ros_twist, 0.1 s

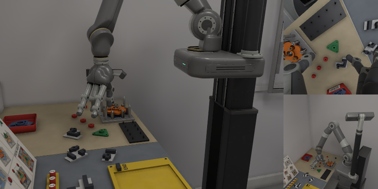R 481 28 112, -1 0 -100, 48 88 0, 100, tips 0 -63 176, 30 124 157, 0 61 178, -30 125 157. Base. Camera 500 1081 467, -16 -95 -28, -99 16 2

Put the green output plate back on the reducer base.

twist: {linear: {x: 0.003, y: 0.023, z: -0.140}, angular: {x: 0.04, y: 0.01, z: 0.18}}
gripper: {position: 0.101}
thumb: {thumb_x: 0.000, thumb_y: 0.000, thumb_z: 0.000}
index: {index_x: 0.000, index_y: 0.000, index_z: 0.000}
middle: {middle_x: 0.000, middle_y: 0.000, middle_z: 0.000}
ring: {ring_x: 0.000, ring_y: 0.000, ring_z: 0.000}
cmd_vel: {linear: {x: 0.000, y: 0.000}, angular: {z: 0.00}}
